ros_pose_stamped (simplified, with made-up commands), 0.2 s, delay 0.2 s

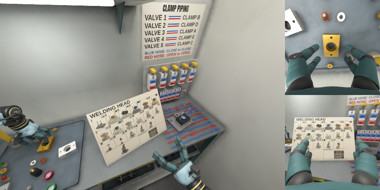R 356 -64 1012, 77 64 7, 64 -77 0, 112, tips 19 -66 131, 19 66 131, -19 66 131, -19 -66 131. L 325 637 930, 0 0 -100, -41 91 0, 65, tips 19 41 131, 19 -40 131, -19 -40 131, -19 40 131. Base. Camera 136 16 1479, 77 12 -62, 16 -99 0
right_pose: {position: {x: 0.3563, y: -0.0638, z: 1.0116}, orientation: {x: -0.642, y: -0.233, z: -0.686, w: 0.249}}
right_gripper: {position: 0.1117}
right_thumb: {thumb_x: 0.0186, thumb_y: -0.0659, thumb_z: 0.1311}
right_index: {index_x: 0.0186, index_y: 0.0658, index_z: 0.1312}
right_middle: {middle_x: -0.0186, middle_y: 0.0658, middle_z: 0.1312}
right_ring: {ring_x: -0.0186, ring_y: -0.0658, ring_z: 0.1312}
left_pose: {position: {x: 0.3250, y: 0.6366, z: 0.9305}, orientation: {x: -0.209, y: 0.978, z: 0.001, w: 0.002}}
left_gripper: {position: 0.0647}
left_thumb: {thumb_x: 0.0186, thumb_y: 0.0405, thumb_z: 0.1312}
left_index: {index_x: 0.0186, index_y: -0.0404, index_z: 0.1309}
left_middle: {middle_x: -0.0186, middle_y: -0.0404, middle_z: 0.1309}
left_ring: {ring_x: -0.0186, ring_y: 0.0400, ring_z: 0.1311}
base: {forward: 0.0000, left: 0.0000, turn_left: 0.000}

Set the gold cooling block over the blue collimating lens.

right_pose: {position: {x: 0.3564, y: -0.0637, z: 1.0116}, orientation: {x: -0.642, y: -0.233, z: -0.687, w: 0.250}}
right_thumb: {thumb_x: 0.0186, thumb_y: -0.0658, thumb_z: 0.1312}
right_index: {index_x: 0.0186, index_y: 0.0657, index_z: 0.1312}
right_middle: {middle_x: -0.0186, middle_y: 0.0657, middle_z: 0.1312}
right_ring: {ring_x: -0.0186, ring_y: -0.0657, ring_z: 0.1312}
left_pose: {position: {x: 0.3288, y: 0.6320, z: 0.9068}, orientation: {x: -0.209, y: 0.978, z: 0.001, w: 0.002}}
left_thumb: {thumb_x: 0.0186, thumb_y: 0.0407, thumb_z: 0.1312}
left_middle: {middle_x: -0.0186, middle_y: -0.0405, middle_z: 0.1309}
left_ring: {ring_x: -0.0186, ring_y: 0.0399, ring_z: 0.1311}
base: {forward: 0.0000, left: 0.0001, turn_left: 0.000}
